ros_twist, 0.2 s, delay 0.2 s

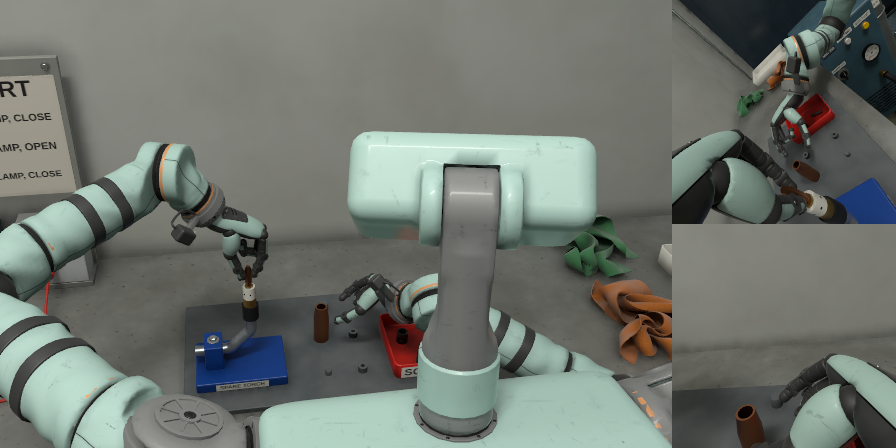R 546 7 81, 22 75 -62, 96 -28 0, 29, tips 13 11 104, 13 68 105, 6 37 62. L 506 157 194, 0 0 -100, -24 97 0, 0, tips 13 -31 105, 13 -48 105, 5 -38 53. Base. Camera -357 172 805, 84 -14 -52, -16 -99 1

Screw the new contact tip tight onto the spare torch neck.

right_twist: {linear: {x: 0.000, y: 0.000, z: 0.000}, angular: {x: 0.00, y: 0.00, z: 0.00}}
right_gripper: {position: 0.029}
right_thumb: {thumb_x: 0.000, thumb_y: 0.000, thumb_z: 0.000}
right_index: {index_x: 0.000, index_y: 0.000, index_z: 0.000}
right_middle: {middle_x: 0.000, middle_y: 0.000, middle_z: 0.000}
left_twist: {linear: {x: 0.003, y: -0.001, z: -0.002}, angular: {x: -0.02, y: 0.03, z: -1.93}}
left_gripper: {position: 0.000}
left_thumb: {thumb_x: 0.000, thumb_y: 0.000, thumb_z: 0.000}
left_index: {index_x: 0.000, index_y: 0.000, index_z: 0.000}
left_middle: {middle_x: 0.000, middle_y: 0.000, middle_z: 0.000}
cmd_vel: {linear: {x: 0.000, y: 0.000}, angular: {z: 0.00}}
